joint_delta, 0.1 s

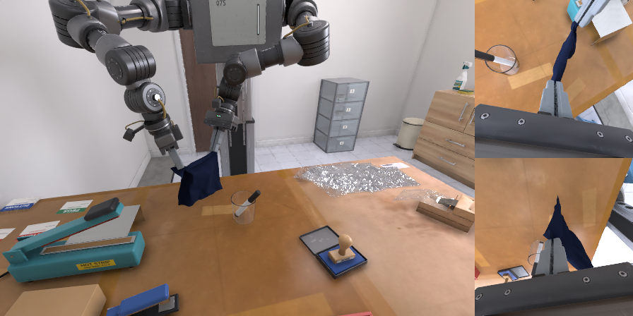R joints 82 37 -109 89 -58 6 38, 515 -250 214, -9 23 -97, -97 -24 3, 2. L joints 71 -9 -108 96 -56 -47 145, 424 -140 215, 40 -35 -85, -62 -78 3, 2. Torso joints 922. Camera 1096 -142 518, -88 10 -46, 14 99 -4

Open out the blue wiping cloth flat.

R500500500500500500500498 L500500500500500500500498
